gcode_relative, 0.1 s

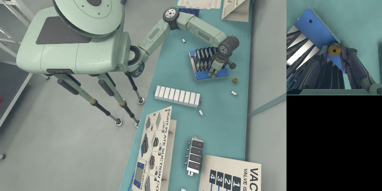R 722 23 75, 0 0 -100, -52 -85 0, 28. Base. Camera 434 -504 947, -15 37 -91, 99 8 -13

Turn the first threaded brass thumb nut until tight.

G91 G1 X0.0 Y0.0 Z0.0 A0.0 B0.0 C-2.5 S0.0
